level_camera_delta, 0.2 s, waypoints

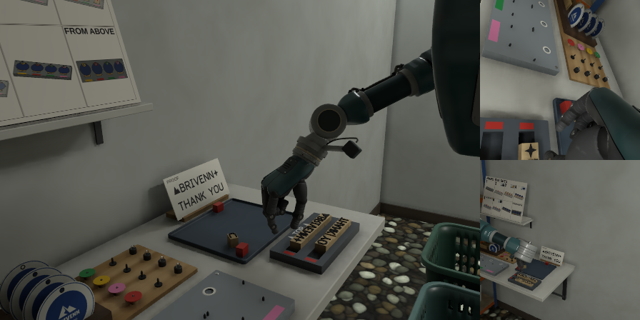R 80 352 711, -1 100 2, -91 0 -41, 16, tips 15 25 124, 15 68 126, 7 43 74, -10 40 66, -22 39 60. Base. Camera 412, -1 29 96, 100 3 0

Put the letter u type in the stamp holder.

R489500501499483500500t500500500i500500500m500500500r500500500l500500499 B500500500
